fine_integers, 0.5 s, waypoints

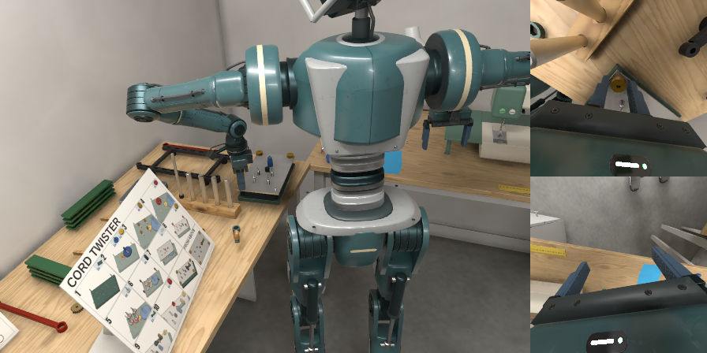R 273 -332 166, 0 0 -100, 0 100 0, 110. L 290 313 67, 0 0 -100, 99 15 0, 33. Base. Camera -903 210 869, 84 2 -55, -3 -100 -7
27327,-33203,16592,8,31406,13,11000,28998,31255,6683,20505,23778,-16,3319,0,0,0

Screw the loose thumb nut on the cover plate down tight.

27328,-33212,16593,11,31405,10,11000,28995,31262,6693,6182,30785,9,3319,11,3,-1
